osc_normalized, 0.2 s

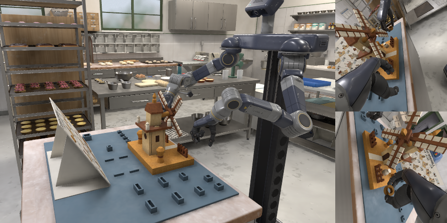R 558 -163 1018, 22 -17 -96, 71 70 4, 27, tips 15 26 124, 24 68 125, 6 68 125, -10 41 58, -21 40 53. L 524 169 1020, 0 0 -100, -42 91 0, 45, tips 15 -17 124, 24 -76 125, 6 -77 126, -10 -40 66, -21 -39 59. Base. Camera 1132 979 1448, -45 -85 -28, -88 47 1

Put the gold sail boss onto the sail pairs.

[-0.018, 0.088, 0.166, -0.118, -0.118, 0.147, 0.75, -0.002, 0.011, -0.006, 0.000, 0.000, 0.000, 0.001, -0.014, -0.001, 0.001, 0.004, -0.009, 0.000, 0.000, 0.000, 0.000, 0.000, 0.000, 0.000, 0.000, 0.000, 0.07, 0.000, 0.000, 0.000, 0.000, 0.000, 0.000, 0.000, 0.000, 0.000, 0.000, 0.000, 0.000, 0.000, 0.000, 0.000, 0.000, 0.000, 0.000]
